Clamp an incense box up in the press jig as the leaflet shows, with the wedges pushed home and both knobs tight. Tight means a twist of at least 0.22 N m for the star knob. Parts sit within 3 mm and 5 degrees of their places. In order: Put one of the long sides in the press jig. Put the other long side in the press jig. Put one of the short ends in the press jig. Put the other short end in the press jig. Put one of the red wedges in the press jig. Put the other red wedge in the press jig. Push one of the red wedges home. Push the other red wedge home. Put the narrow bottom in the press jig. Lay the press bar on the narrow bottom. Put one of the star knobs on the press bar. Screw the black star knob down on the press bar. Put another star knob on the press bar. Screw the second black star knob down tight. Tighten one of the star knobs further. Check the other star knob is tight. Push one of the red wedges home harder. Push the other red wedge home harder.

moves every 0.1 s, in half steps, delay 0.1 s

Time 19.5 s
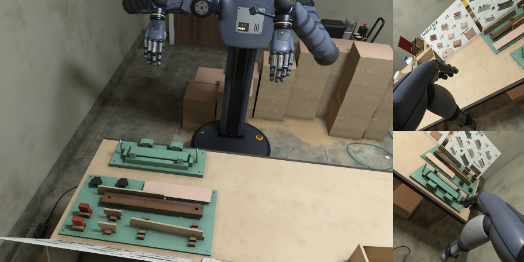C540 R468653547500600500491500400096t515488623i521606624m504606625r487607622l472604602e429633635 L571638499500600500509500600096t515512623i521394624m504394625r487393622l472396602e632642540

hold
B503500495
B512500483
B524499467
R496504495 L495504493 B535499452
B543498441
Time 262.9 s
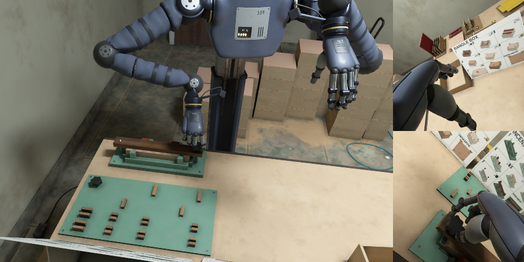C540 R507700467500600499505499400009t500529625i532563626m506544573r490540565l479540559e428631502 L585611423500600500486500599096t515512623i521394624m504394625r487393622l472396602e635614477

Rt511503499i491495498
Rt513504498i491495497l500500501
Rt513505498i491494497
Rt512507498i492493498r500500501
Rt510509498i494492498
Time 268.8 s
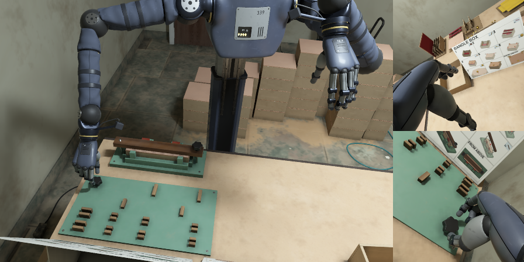C540 R418717439500600500495500400022t515521624i515573625m506544573r490540565l479539559e417611519 L585611423500600500486500599096t515512623i521394624m504394625r487393622l472396602e635614477

R500516500
R500510500t500499500
R500504500
hold
hold
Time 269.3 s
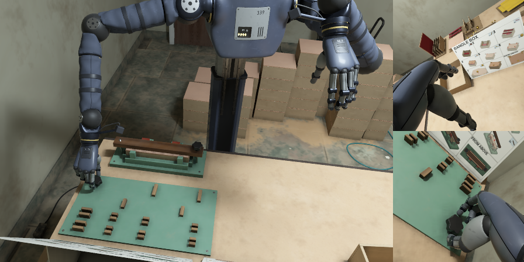C540 R418720439500600500495500400028t515517624i515576625m506544574r490540566l478539560e417614518 L585611423500600500486500599096t515512623i521394624m504394625r487393622l472396602e635614477

Rt500504500i500496500
Rt500505500
Ri500495500
Rt500503500m500500499
Rm499500500
Rt500503500i500497500
Rt501507499i501492499m500500498r500500497l500500498
Rt501510498i501490498m501500497l501500497
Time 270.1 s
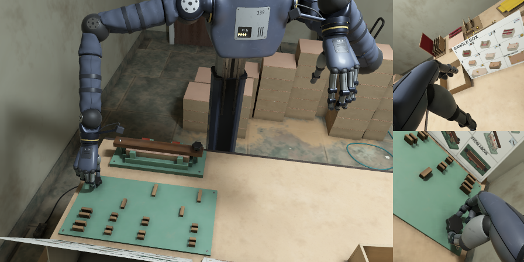C540 R418720439500600500495500400020t515522624i515571625m506543574r490540566l478539560e417614518 L585611423500600500486500599096t515512623i521394624m504394625r487393622l472396602e635614477

Rm501500497r500500497
Rt500510498i501490498m500500497r500500497l501501497
Rm500500497r500500497
Rm500500497l500500498
Rm500500497r500500497l500500498
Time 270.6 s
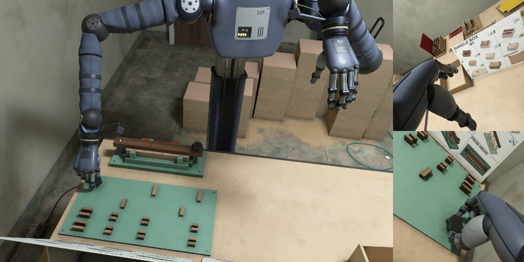C540 R418720439500600500495500400018t515524624i515570625m506543569r490540561l479540555e417614518 L585611423500600500486500599096t515512623i521394624m504394625r487393622l472396602e635614477

hold
Rm500500497r500501497l500501498
hold
R500496500m500500497r500501498l500501498
R500490500
R500484500
